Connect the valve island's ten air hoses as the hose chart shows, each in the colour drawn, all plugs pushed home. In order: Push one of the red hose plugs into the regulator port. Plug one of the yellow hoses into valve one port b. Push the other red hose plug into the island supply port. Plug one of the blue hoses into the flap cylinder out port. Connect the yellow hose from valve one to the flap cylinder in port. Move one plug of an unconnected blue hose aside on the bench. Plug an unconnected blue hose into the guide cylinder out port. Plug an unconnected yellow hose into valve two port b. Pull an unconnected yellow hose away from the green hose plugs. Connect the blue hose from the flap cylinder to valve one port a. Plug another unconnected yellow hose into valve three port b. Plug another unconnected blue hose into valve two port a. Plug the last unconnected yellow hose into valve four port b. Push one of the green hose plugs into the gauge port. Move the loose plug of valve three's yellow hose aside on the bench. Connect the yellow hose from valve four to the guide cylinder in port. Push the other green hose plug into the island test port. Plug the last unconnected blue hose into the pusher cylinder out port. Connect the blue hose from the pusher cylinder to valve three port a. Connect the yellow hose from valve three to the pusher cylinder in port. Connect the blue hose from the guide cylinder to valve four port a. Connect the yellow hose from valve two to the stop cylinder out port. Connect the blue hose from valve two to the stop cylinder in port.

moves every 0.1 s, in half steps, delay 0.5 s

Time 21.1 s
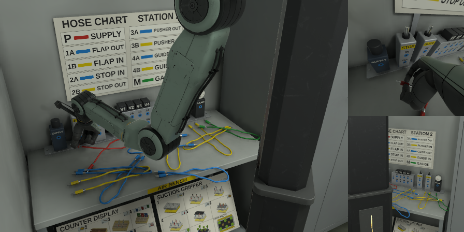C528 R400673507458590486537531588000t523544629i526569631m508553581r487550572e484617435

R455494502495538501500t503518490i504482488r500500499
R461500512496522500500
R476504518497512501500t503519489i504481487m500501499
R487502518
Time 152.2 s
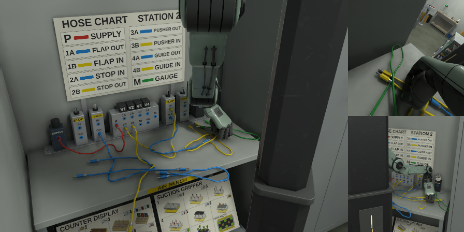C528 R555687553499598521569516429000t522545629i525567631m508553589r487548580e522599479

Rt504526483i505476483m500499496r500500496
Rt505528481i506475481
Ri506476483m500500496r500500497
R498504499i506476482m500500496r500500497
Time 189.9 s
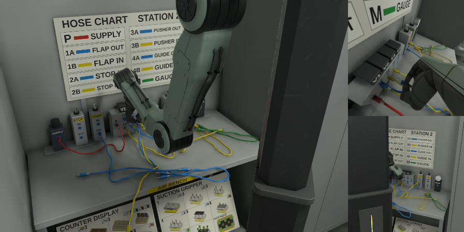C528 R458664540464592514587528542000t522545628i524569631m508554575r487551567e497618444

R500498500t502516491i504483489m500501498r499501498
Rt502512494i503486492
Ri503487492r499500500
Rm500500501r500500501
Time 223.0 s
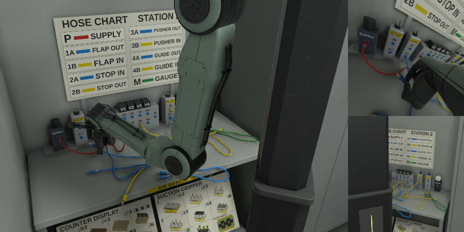C528 R426678502487599501506500600000t521548626i525567633m508555575r486552567e505624419

R500502500t503498499i501499493m500499507r500498506
Rt502486504i499511497m500498510r500497510
Rt501483506i498513499m499500507r500500508
Rt501485503i498512501m499500507r500499506
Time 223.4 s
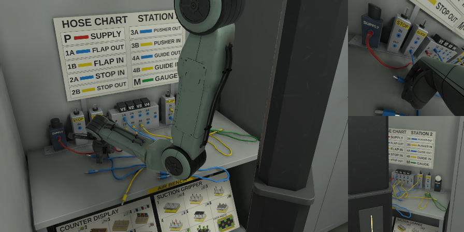C528 R425685501486599501506499600000t520548626i525567633m508555575r486552567e505624419

Rt500495499i499504500
Rt500500499m500500502
R500498500i500499500m500500501
R500490500t500501500
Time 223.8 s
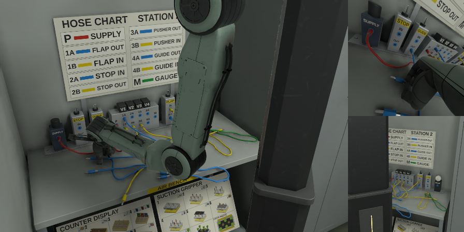C528 R425686501486599501506499600003t522541628i524573629m508552584r486549575e505624419

R503478499
R514464499
R524454498
R527458497
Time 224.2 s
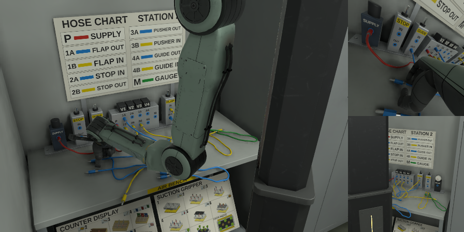C528 R425686501486599501506499600015t522532629i523580630m508553589r486549579e505624419

R523470500
R513486501
hold
hold
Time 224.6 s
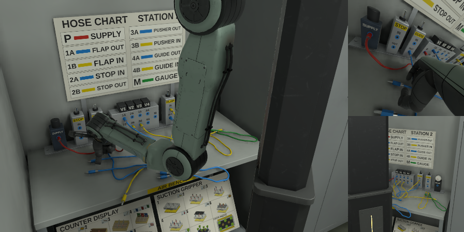C528 R427680501486599501506499600014t522533629i523580630m508553590r486549579e507624418

R497486501t500501500i500499500
R496470500502498504500t500504500i501495500
R494458499506496510500t500504500
R492458498511496518500t500504500i500496500
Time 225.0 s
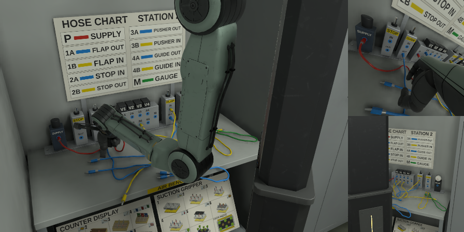C528 R431674501486599501506499600014t522533629i523580630m508553590r486549579e509624416

R491478500514496524500i500498500
R492506498514494524500t500498500i499500500
R492532498511494520500t500502498i501495498m500500499r500500499
R492548498508496514500t500499500i500499500m501500500r500500501
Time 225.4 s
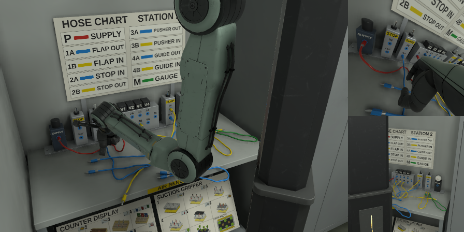C528 R430670501484599503505498600011t522535629i524577630m508553590r486549579e510625416

R496546500505498507500t500501499i500498499
R498532499t501507498i501494498m500500498r500500498
R498516499t500501501i500501501m499500500r501500500
Rt500499501
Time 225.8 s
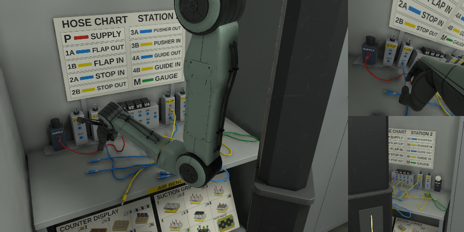C528 R428667501468594511502489599008t522537629i524575630m508553590r486549579e517625410

hold
Rm500500501
R500502500
R491508500503502499500
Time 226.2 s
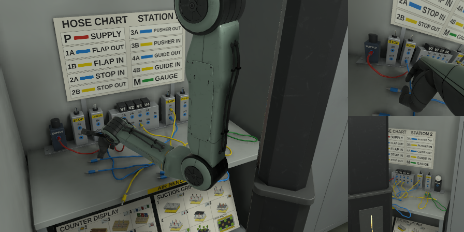C528 R427675501464592513501486599001t523541627i525570629m508553588r486549578e518625409

R482518499505502496500
R472530500507502492500
R468536500509502492500
R477532500508502493500
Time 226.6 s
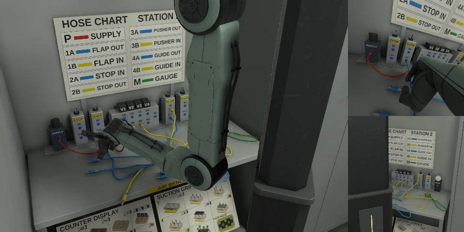C528 R426676501463592513501486599005t522539628i524574631m508552590r487548580e518625409

R488526500
R498518499501500498500
R500512500
hold
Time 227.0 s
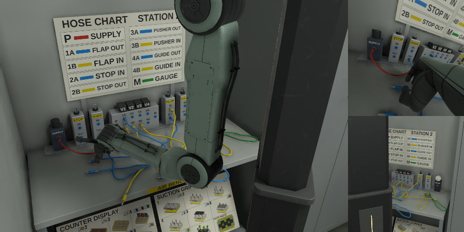C528 R421682501468593519502481598006t522538628i524574631m508552590r487548580e514625413

R500502500
Rt500502500i500498500
Rt500505500i501495500
hold
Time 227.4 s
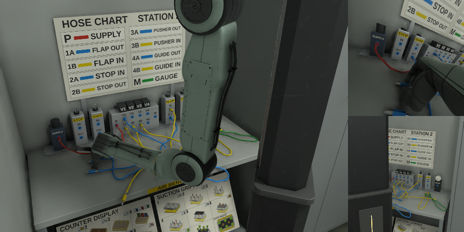C528 R420686501470593521502479598006t522538628i524574631m508552590r487548580e512625414

Rt500504500i501495500
Rt500502499i500496498
Rt501512493i502487492m500500497r499500497
Rt503522486i504479485m500500496
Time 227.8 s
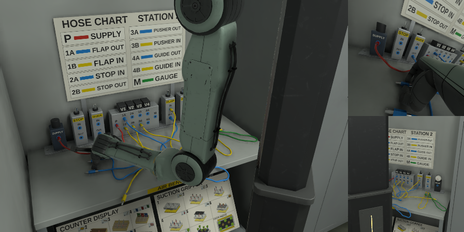C528 R420686501470593521502479598003t522541628i524572631m508552590r487548580e512625414

Rt504525484i505477484m500500496r500500496
Rt503524485i505477485m500500496r500500497
Rt502520489i504480488m500500496r500500497
Rt501516492i503484491m500500496r500500497
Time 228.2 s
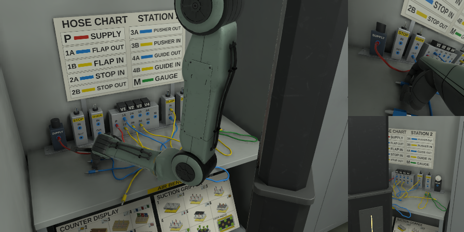C528 R420686501470593521502479598000t522543628i525568630m508552589r487549579e512625414

Rt501512494i503488493m500500496r500501497
Rt501511494m500500496r500501497
Rm500500497r500501497
Ri500488493m500500497r500501497
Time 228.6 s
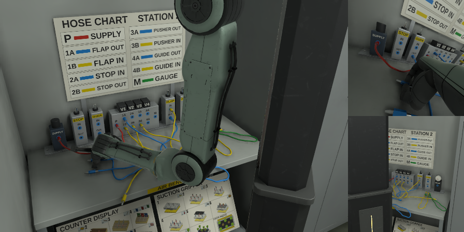C528 R420686501470593521502479598000t523544628i524568630m508553583r486549574e512625414

hold
R500492500t501512493m500501498r500501498
R500480500500502500500
R504456505497504501500
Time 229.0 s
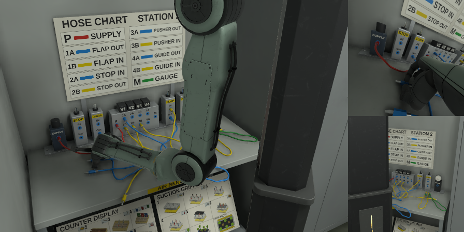C528 R420686501470593521502479598000t523543629i528568631m508553578r486550570e512625414

R508434509497506501500
R518412517496512500500t501513493i500487493r500501500
R526404524491520500500t502516491i501485491
R534414533488528500500t502518489i503482489
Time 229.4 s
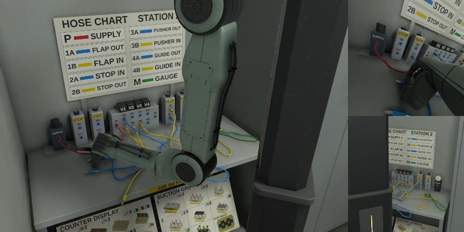C528 R420684501470593521503479598000t523543628i527568631m508554576r486551568e512625414

R542436543484538500500t503521487i505480487
R555464552479550504500t503523485i504478485
R564486562475558507500t503526483i505476483
R569496565476560509500
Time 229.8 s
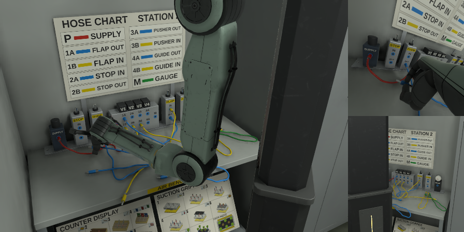C528 R424666505471594520512483598000t523544628i524568631m508554576r486552567e511625414

R572500564478562510500
R572504564479562513500
R568506562482560515500
R564516557485552514500
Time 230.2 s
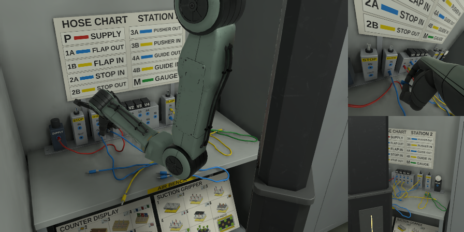C528 R436657516473595515546499589000t523544628i525568630m508554576r486552568e503623422

R555526552489542512500
R537532549493530508500
R516530541498518503500
R501522531
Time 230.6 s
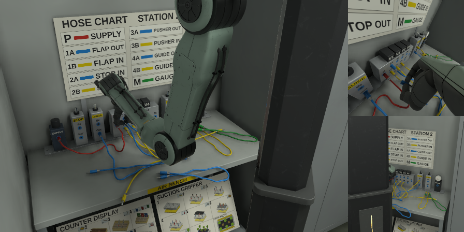C528 R451658529468594513579519558000t523544628i524568631m508554576r486552568e498620434

R494512519
R494504510500500500500
Rt503524484i505477484
Rt502520488i504481488m500501499r500501499
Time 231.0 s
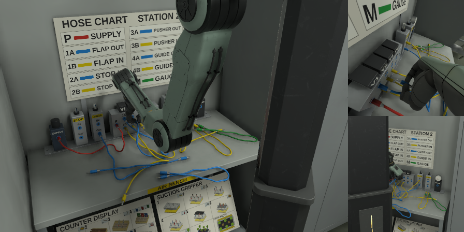C528 R459664540465592515589528536000t523544628i524568631m508554576r486552568e496618444

Rt501516490i503484490m500501497r500501497
Rt500512493i502488493r500501498
R500500500t500511494m501500500
Rr500500501
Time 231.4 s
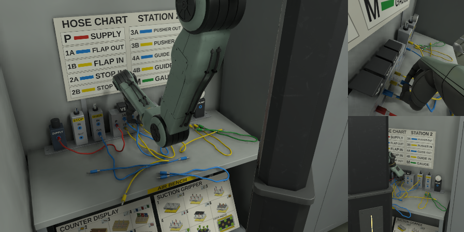C528 R458666543465592515589528535000t523544628i525568631m508554576r486552568e495616446

hold
R499498502
R493498512500494500500
R488496521503490499500i502489494m499500501r500499501
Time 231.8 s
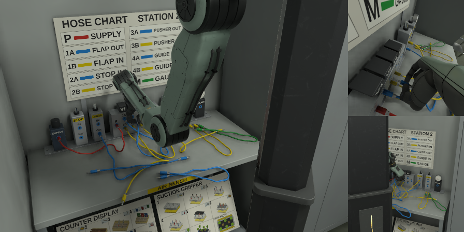C528 R458666543465592515589528535000t523544628i524568631m508555573r486553566e495616446

R491496516
hold
R500500500500500500500
hold
hold
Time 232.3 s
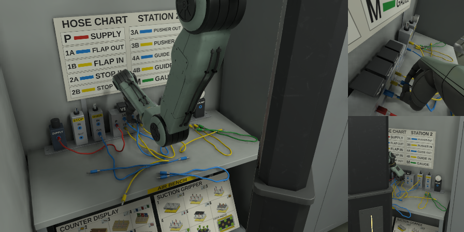C528 R457666545465592515588528538000t523544628i524568631m509555574r486553566e494616448

hold
hold
hold
R502500501500502500500
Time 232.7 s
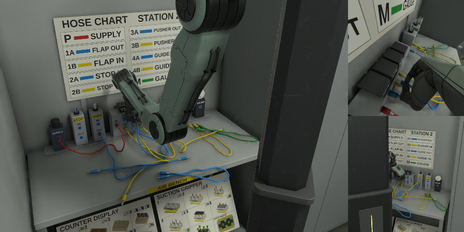C528 R456665546465592515588527540000t523544628i524568631m508555575r486552567e494615448

R501500503
R498498503
R496498507
R494498510
R493498512
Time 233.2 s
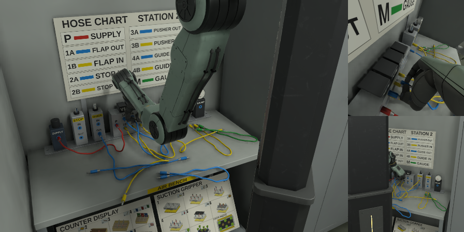C528 R456665547465592515588527539000t523544628i524568631m508555575r486552567e494615448

R492496514
R488496516t502514492i503486492
R487496518t503517490i504483490
R487496518t503519489i504481488
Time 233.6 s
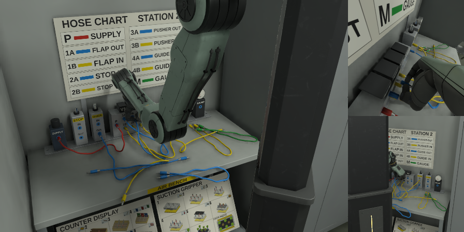C528 R456665548465592515588527539000t523544628i524568631m508555575r486552567e493614450

R484492521t504522487i504479486
R483494522t505524485i505476483
R482494524t507524484i506475482
hold
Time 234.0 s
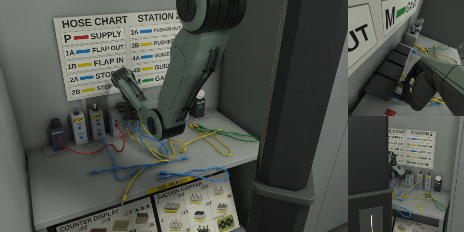C528 R454665550465593515588527538000t522544628i525568631m508555575r486552567e492613452

hold
R494496506500500500500
R502498497t505519489i504480487
R503498495t501507497i501493497
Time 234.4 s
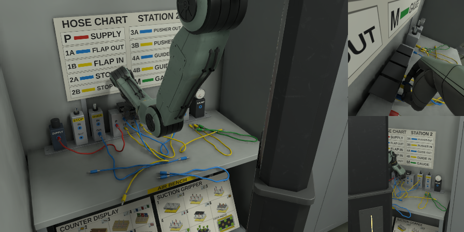C528 R453665552465593515588527538000t519545628i525568631m508555575r486552567e490611455

Rt499500500i499500500
Rt499499500i499501500
hold
Rt499499499i500500499
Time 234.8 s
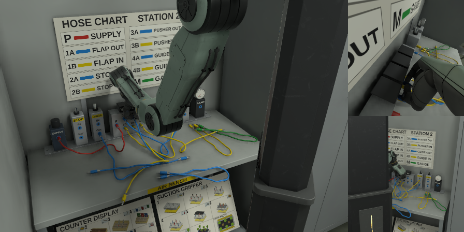C528 R453665552465593515589527538000t519545628i524568631m508555575r486552567e491612454

Rt500497499i500502499
Rt500495499i500504499
Rt500496500i500504500
Rt501499500m500499503r500499502
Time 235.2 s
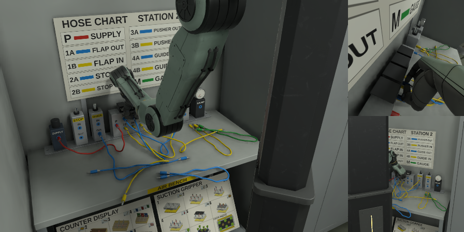C528 R454665552465593515588527538000t519544628i524570632m508555575r486552567e491612454

R500498500t502500501i499500500m500499507r500499506
R500492500i500499500m500500507r500499506
R504484498t502500501m500500507r500499507
R516474488501500498500m500499506r500499506
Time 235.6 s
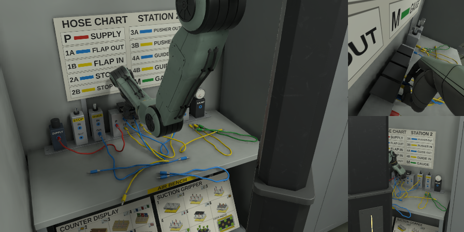C528 R454665551465593514588527538005t519540627i524573631m508555575r486552567e491612454

R533468482503498495500r500498505
R558472483505494491500m500499504r500499503
R580482488507492488500t501500500
R596490504511492485500m500500502
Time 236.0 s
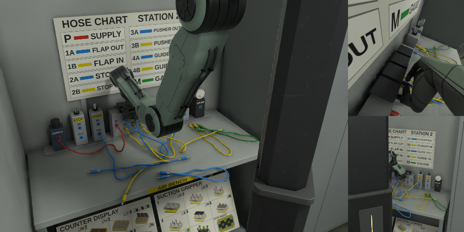C528 R454664551465593514588527538005t521539628i524574631m508554582r486550573e491612453

R604496520512490484500
R608500529513488482500
R608500532515490481500
R608500532515490481500
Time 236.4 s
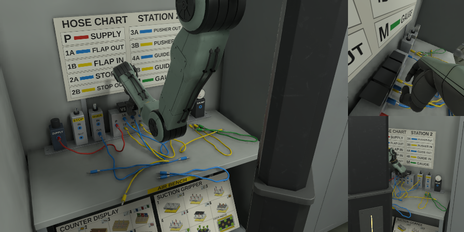C528 R464658548469594516588522541005t522539628i524574631m508552588r487548579e497616447

R608502532514488483500
R606504533516488484500
R599510532516490484500
R584528523514492487500
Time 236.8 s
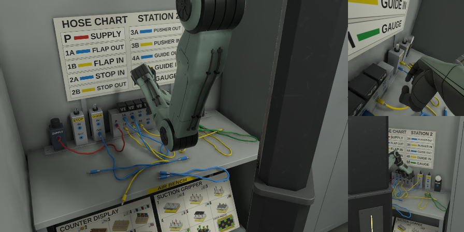C528 R487657553479595523586507550005t522539628i524574631m508552589r487549579e505620442

R564546516512494491500
R547560511509496492500
R533564507507498495500
R521552503505498496500
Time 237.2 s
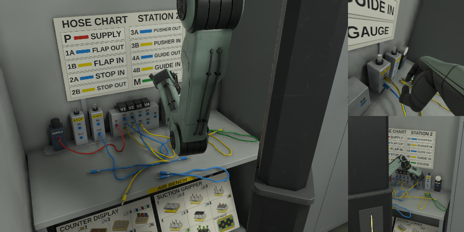C528 R511657560489594531581491557005t522539628i524574631m508552589r487549579e511621438

R512534502
R506518501503500499500
hold
hold
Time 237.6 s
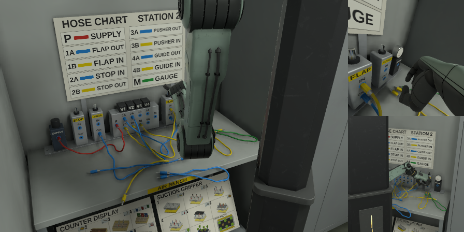C528 R524668564493593537578482560005t522539628i524574631m508552589r487549579e514622435

hold
R491512511500504500500
R484526521500506500500
R479536525500508500500
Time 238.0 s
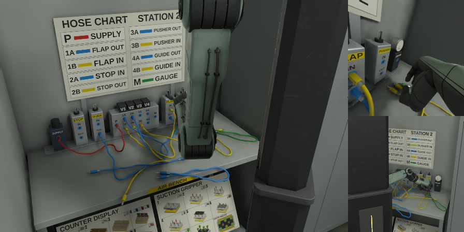C528 R527674564494592539577479560005t522539628i524574631m508552589r487549579e515622435

R482540524500508500500
R488534514
R495526504
R498516499499500502500
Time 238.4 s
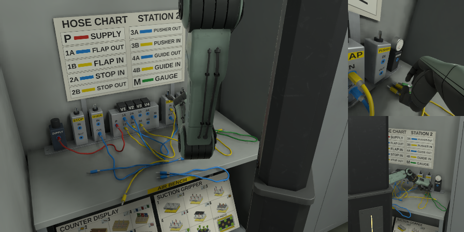C528 R526676566495592539578479559005t522539628i524574631m508552589r487549579e514621438

R497508498497502505500
R495506497495502509500
R492508498492500509500
R492506498493498508500
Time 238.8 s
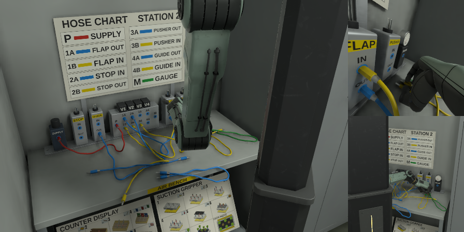C528 R523684570497592539580479556005t522539628i524574631m508552589r487549579e512619444

R495506497494498506500
R497506498497500505500i499501500
hold
hold
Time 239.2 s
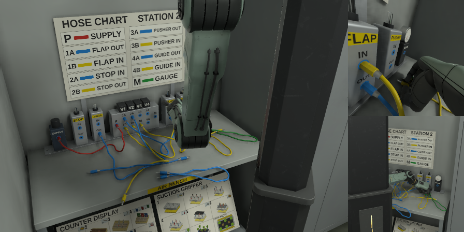C528 R522686570493593537582484555004t522539628i524573630m508552589r487549579e512619446

Rt500501500i500500501
Rt500504500i500496501
hold
Rt500504500i501496501
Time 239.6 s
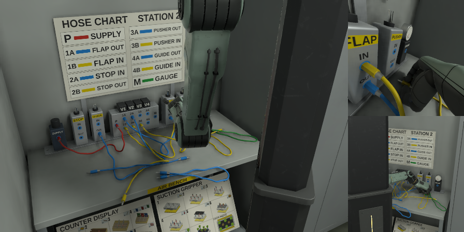C528 R520686569489593535582489556004t522539628i524573630m508552589r487549579e512619446

Rt500503500i501495500
Rt500502498i500496498
Rt501513493i502487492m500500497r500500497
R499508497t503523485i504479485m500500496r500500496
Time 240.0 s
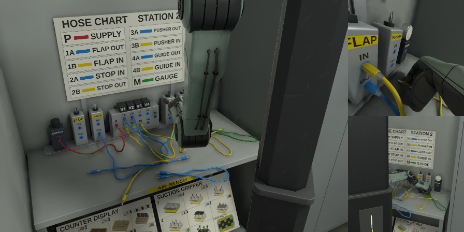C528 R520686569489593535582489556001t522541628i524571630m508552589r487549579e512619446

Rt504526483i505477484
Rt505528482i505476484m500500496r500500497
Rt505528481m500500496r500500497
Rm500500496r500500497
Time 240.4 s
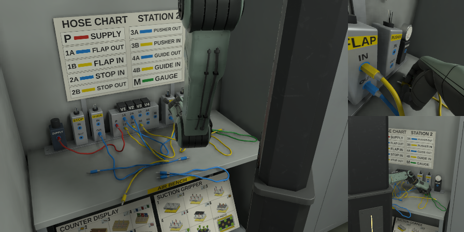C528 R521686570489593535582489556000t522543629i525569631m508552589r487549579e512619446

Rt505529480m500500496r500501497
hold
R493508496m500500496r500501497
R488508493
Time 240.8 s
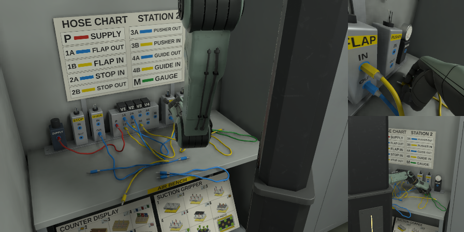C528 R521686569489593535582489556000t522542630i525568630m508552584r487549575e512619446

R486508492t505529479i505477485m500501497r500501497
R486508492t503523485i503482490m500501499r500501499
Rt501508496i501493497m500500501r500500501
Rt500499500i501500500
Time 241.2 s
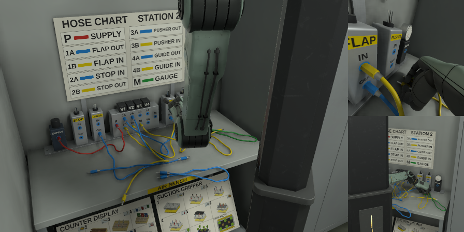C528 R521686569489593535582489556000t522542630i525568630m508552579r487550571e512619446

hold
Rt500498501i500501500
Ri500501500
Rt500496501i499503500
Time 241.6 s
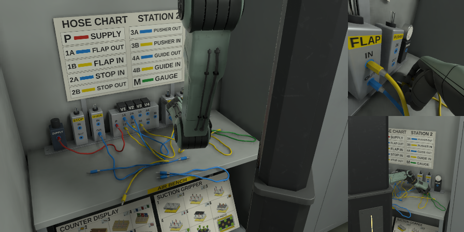C528 R518686568489593535582489556000t522542630i525568629m508553576r486551568e512619445

Rt500493500i499506500m500499504r500499503
Rt499494499i498507500m500500507r500499506
Ri498506501m500500507r500499507
Rm500500507r500499506
